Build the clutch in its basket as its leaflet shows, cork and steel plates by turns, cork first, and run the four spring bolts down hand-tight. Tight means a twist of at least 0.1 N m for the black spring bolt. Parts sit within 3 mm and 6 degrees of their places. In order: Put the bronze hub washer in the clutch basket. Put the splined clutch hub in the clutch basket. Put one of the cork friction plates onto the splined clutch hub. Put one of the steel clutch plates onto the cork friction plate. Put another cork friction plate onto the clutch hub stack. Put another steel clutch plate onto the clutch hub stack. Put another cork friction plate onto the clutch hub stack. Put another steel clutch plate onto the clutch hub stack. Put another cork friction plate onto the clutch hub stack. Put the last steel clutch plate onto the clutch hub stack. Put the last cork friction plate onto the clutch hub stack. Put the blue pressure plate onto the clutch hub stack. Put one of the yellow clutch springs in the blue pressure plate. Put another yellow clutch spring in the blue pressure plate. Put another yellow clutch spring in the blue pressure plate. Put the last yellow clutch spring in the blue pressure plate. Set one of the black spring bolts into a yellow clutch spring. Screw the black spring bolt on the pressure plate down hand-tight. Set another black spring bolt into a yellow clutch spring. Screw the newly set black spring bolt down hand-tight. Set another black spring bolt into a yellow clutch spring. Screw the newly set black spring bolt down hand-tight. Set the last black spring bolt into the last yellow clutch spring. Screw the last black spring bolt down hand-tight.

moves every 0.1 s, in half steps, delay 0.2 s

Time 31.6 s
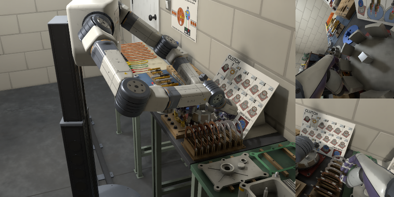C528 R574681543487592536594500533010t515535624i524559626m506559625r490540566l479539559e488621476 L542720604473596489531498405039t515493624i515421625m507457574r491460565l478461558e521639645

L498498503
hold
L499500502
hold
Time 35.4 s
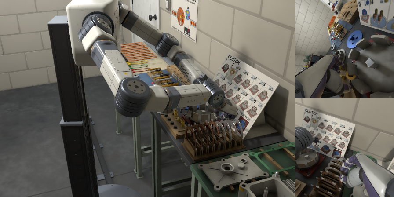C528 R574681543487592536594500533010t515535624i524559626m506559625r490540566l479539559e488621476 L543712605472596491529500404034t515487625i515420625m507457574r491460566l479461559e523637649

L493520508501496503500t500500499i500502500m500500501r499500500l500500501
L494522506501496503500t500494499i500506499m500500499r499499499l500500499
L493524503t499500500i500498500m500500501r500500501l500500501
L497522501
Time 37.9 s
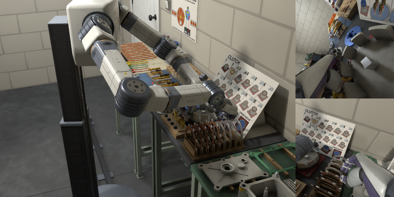C528 R574681543487592536594500533010t515535624i524559626m506559625r490540566l479539559e488621476 L541720607471595491532501405023t515480624i515428625m507456567r490460560l479460554e521640647

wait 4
L500496500
L500490500e507492504
L500484500e509490508
L497480501e509490512
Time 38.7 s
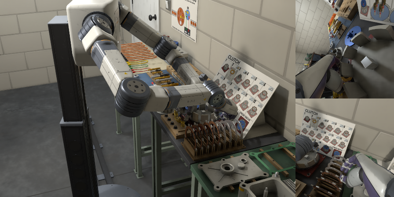C528 R574681543487592536594500533010t515535624i524559626m506559625r490540566l479539559e488621476 L541719607471595491532501405023t515480624i515428625m507455566r490459559l479459553e521640647

L497468501
L500454500
L502446501e520476521
L500444500500502500500e520472521
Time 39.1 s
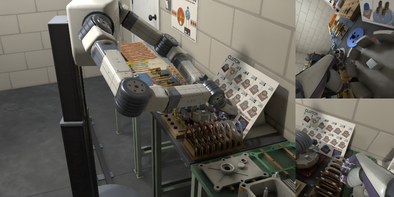C528 R574681543487592536594500533010t515535624i524559626m506559625r490540566l479539559e488621476 L541714607471595491532501405023t515480624i515428625m507455566r490459559l479459553e522638649

L500444500498512496500
L503450499495522492500
L505456499494536487500
L512464500492544482500
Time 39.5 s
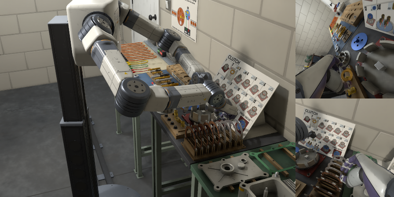C528 R574681543487592536594500533010t515535624i524559626m506559625r490540566l479539559e488621476 L541703607472596491527499404023t515480624i515428625m507455566r490459559l479459553e526633654

L516470500491550480500
L522476502489550479500
L528482500491550480500
L531486500491550480500e514464527
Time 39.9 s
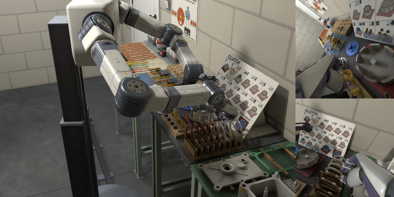C528 R574681543487592536594500533010t515535624i524559626m506559625r490540566l479539559e488621476 L544696607481598493497492400023t515480624i515428625m507455566r490459559l479459553e529628659

L535490500491552480500e513464529
L536494503489550479500e510468534
L536498503489550479500
L537502504489550479500
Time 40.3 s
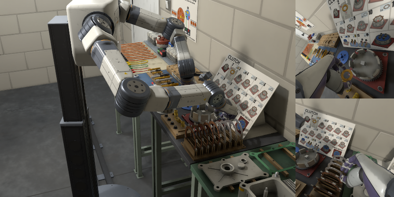C528 R574681543487592536594500533010t515535624i524559626m506559625r490540566l479539559e488621476 L551694607492599491462488408023t515480624i515428625m507455566r490459559l479459553e532621665

L536508503491550480500
L536512503489550479500
L534518502489550479500e496486542
L531522502489550479500t501494499r500499500e493490543
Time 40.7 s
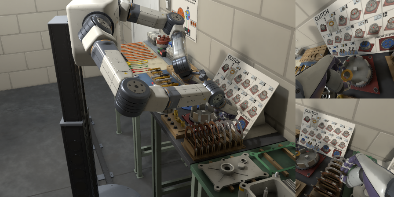C528 R574681543487592536594500533010t515535624i524559626m506559625r490540566l479539559e488621476 L558695607501599485431490428023t515480624i515428625m507455566r490459559l479459553e532617672

L528526503489548479500e492494542
L523530504490544482500e488502539
L517536503492534486500e489510526
L511538502495520492500
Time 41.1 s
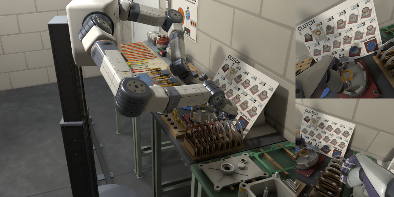C528 R574681543487592536594500533010t515535624i524559626m506559625r490540566l479539559e488621476 L565699607508597476410497456023t515480624i515428625m507455566r490458559l479459553e531615680

L506526501
L503510499
hold
hold
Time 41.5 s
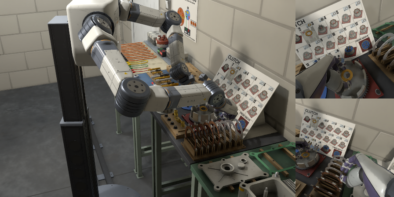C528 R574681543487592536594500533010t515535624i524559626m506559625r490540566l479539559e488621476 L567705607509596473405500468023t515480624i515428625m507455566r490458559l479459553e530617683

hold
L500502500498500499500
L500504500497500498500
L502508501497500498500
L502512501497500498500
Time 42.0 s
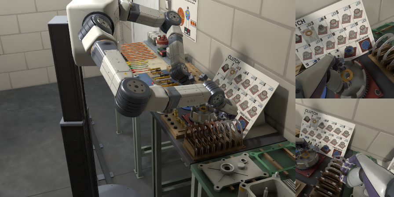C528 R574681543487592536594500533010t515535624i524559626m506559625r490540566l479539559e488621476 L567705607509596472405500467023t515480624i515428625m507455566r490458559l479459553e529618683

L502516501
L500520500502500501500
L499522497507500504500
L500522496515500506500
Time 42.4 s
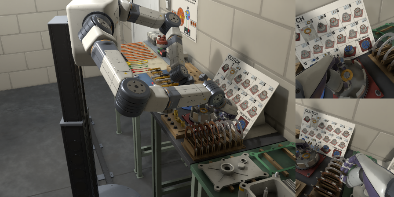C528 R574681543487592536594500533010t515535624i524559626m506559625r490540566l479539559e488621476 L567708607511595470405500467023t515480624i515428625m507455566r490458559l479459553e529620684

L500518496518500506500e513494463
L502512497516500505500e511494467
L501506498510500503500
hold
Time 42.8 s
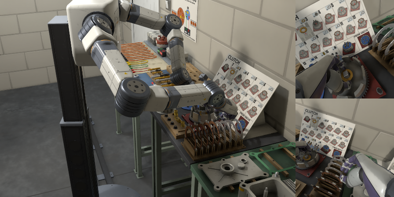C528 R574681543487592536594500533010t515535624i524559626m506559625r490540566l479539559e488621476 L567712607507597479405500468023t515479624i515428625m507455566r490458559l479459553e530621679

hold
hold
hold
Lt500497500i500503500
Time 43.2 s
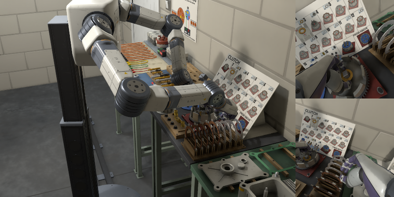C528 R574681543487592536594500533010t515535624i524559626m506559625r490540566l479539559e488621476 L567712607506598482405500468023t515479624i515428625m507455566r490458559l479459553e530620677

L501498498500502500500t499500500i500501500
L502494501t500502500i500498500
L502484501500500500500t500504500i500496500
L499464502500498500500t500504500i500495500
L495444501500500500500t500503500m500500502r500500502l500501501e509466517
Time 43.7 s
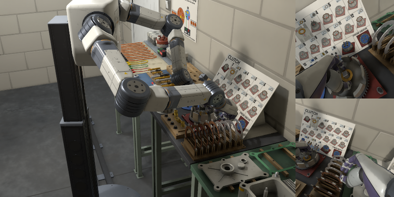C528 R574681543487592536594500533010t515535624i524559626m506559625r490540566l479539559e488621476 L567712607506598482405500468025t515481624i515427625m507455566r490458559l479459553e530620677

L482440510503508499500t500502500m500501505r500502503l500502503e507458527
L466448522504518500500t500505500i500495500m500501505r500502503e502456540
L450466533507528500500t500513500i500487500m500501505r500502503l501502503e495460551
L441480540507536500500r500500502l501501502e491464555
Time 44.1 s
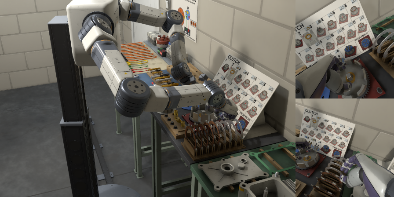C528 R574681543487592536594500533010t515535624i524559626m506559625r490540566l479539559e488621476 L566703607506598482405500469030t515484624i515422625m507456569r490459561l479460554e532614680

L438492542507540500500t500509500r500500502
L436496541509540501500m500500501r500500502l500500501e477486563
L436498541510540499500e467502567
L433502542510540499500r500499502l500499501e461510570
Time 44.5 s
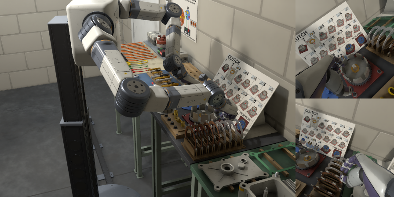C528 R574681543487592536594500533010t515535624i524559626m506559625r490540566l479539559e488621476 L555698615503599486400502491048t515496624i515410625m507457573r490460564l479462558e530608690

L436504541507540500500e453514572
L436506541507540500500l500499501e448514572
L436508541507540500500e448510564
L436510541510538499500e443514564
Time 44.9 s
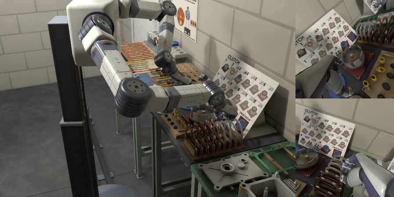C528 R574681543487592536594500533010t515535624i524559626m506559625r490540566l479539559e488621476 L542698623501600492402502519050t515498624i515409625m507457574r491460566l479461559e523609704

L436512541509536501500e436516564
L439514540507532500500e437516555
L450516533503522499500e444516543
L461518526e453518532
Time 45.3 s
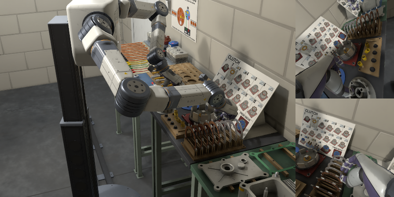C528 R574681543487592536594500533010t515535624i524559626m506559625r490540566l479539559e488621476 L529700632500600498410500544050t515498624i515409625m507457574r490459566l479461559e511612717

L477512514e470514519
Le489504507
hold
hold
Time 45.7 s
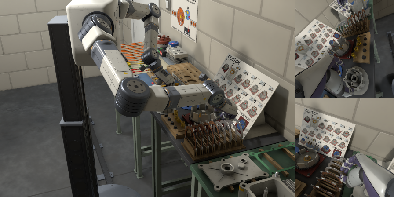C528 R574681543487592536594500533010t515535624i524559626m506559625r490540566l479539559e488621476 L521703637500600500415500553050t515498624i515409625m507457574r490459566l479461559e502615724

hold
L500512500
L500524500
L501534498
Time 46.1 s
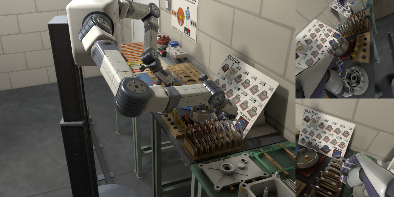C528 R574681543487592536594500533010t515535624i524559626m506559625r490540566l479539559e488621476 L521703637500600499415500553050t515498624i515409625m507457574r490459566l479461559e502615724

L503536499503502499500t500494500i500505500
L501532498
L500524500500500500500t500494500i500505500
L500514500t500495500i500505500
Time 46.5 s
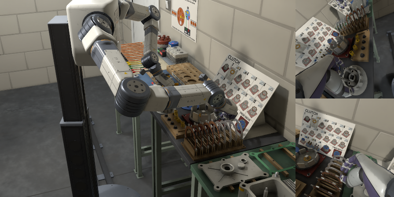C528 R574681543487592536594500533010t515535624i524559626m506559625r490540566l479539559e488621476 L521708637500600500415500553049t515497624i515410625m507457574r490459566l479461559e502618722

Lt500495500i500505500
Lt500500501i500505500
Lt500494500i500506500r500500499
Lt501481498i501518498m500500498r500500497l500500498
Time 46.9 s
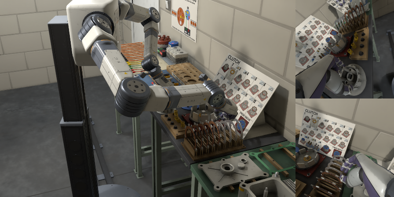C528 R574681543487592536594500533010t515535624i524559626m506559625r490540566l479539559e488621476 L521712637500600500415500553040t515491624i515416625m507457574r490459566l479461559e502620722

Lt502468495i503529495m500500497
Lt502467494i503531494m500500497r500500497l501500497
Lt503466493i504533493m500500497r499500497
Lm500500497l501499498
L503488499m500500497r500500497l500500498
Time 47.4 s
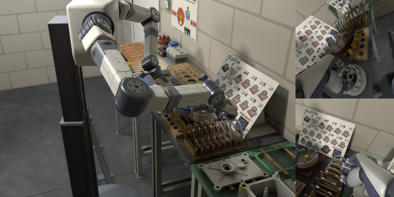C528 R574681543487592536594500533010t515535624i524559626m506559625r490540566l479539559e488621476 L521712637500600500415500553037t515489625i515418625m507457571r491459563l479461557e502620722

L505468496t502467493m500500497l500500498
L520442486500498500500m500500497r500499497l500500498e519468500
L536422475500496500500e534456490
L557418462500496500500t503467493m500500497r500499497l500499498
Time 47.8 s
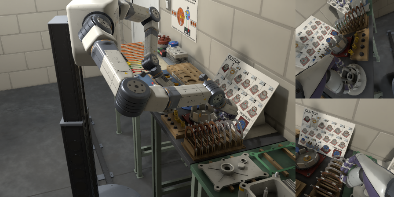C528 R574681543487592536594500533010t515535624i524559626m506559625r490540566l479539559e488621476 L522710637500600500415500553036t515489625i516418626m507457568r490460560l479460554e502619722

L571430451500496500500
L582444444500494500500
L586454442500494500500m500499499r499499499l500499499e561470445
L589462441500494500500e560470438
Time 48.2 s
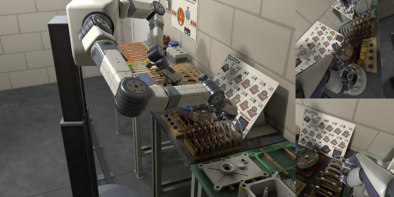C528 R574681543487592536594500533010t515535624i524559626m506559625r490540566l479539559e488621476 L532695630500600500414500550036t515489625i516418626m507457564r490459557l478460552e510611719

L590470439501494498500e555478435
L592482436501494498500e551488430
L593494437500494500500e546494427
L581508446e535504433
